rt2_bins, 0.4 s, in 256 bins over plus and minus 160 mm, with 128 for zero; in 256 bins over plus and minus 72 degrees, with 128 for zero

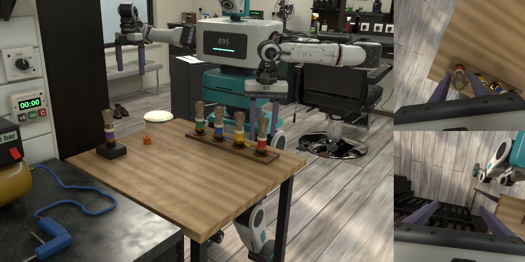R 256 -422 180, 0 0 -100, 0 100 0, 128. L 366 302 98, 0 0 -100, 51 -86 0, 54. Base. Camera 1379 803 542, -74 -56 -37, -61 80 0

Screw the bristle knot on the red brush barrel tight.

0 128 128 128 128 128 128 0 129 128 128 128 128 211 148 128 128 128
